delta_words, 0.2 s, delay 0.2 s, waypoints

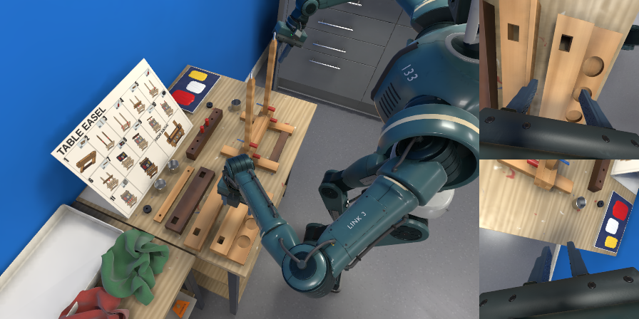R 149 747 985, -39 91 -16, -91 -41 -11, 28. L 8 865 433, 0 100 0, 91 0 -40, 71. Base. Camera 921, 1 82 57, 100 -1 0

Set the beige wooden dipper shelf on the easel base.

R right 1 L down 28 close 5 B500500500
